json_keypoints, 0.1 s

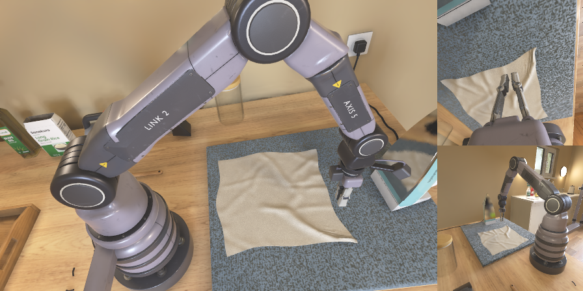R 469 24 108, 1 0 -100, -9 -100 0, 6. Camera 249 -287 651, -6 70 -71, 99 -6 -15
{"arm": {"points": [467.9, 23.4, 228.5, 469.9, 37.0, 108.6, 467.6, 10.8, 108.4]}}

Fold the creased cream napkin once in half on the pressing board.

{"arm": {"points": [465.1, -19.5, 206.2, 468.7, 0.7, 86.3, 463.1, -38.9, 86.1]}}
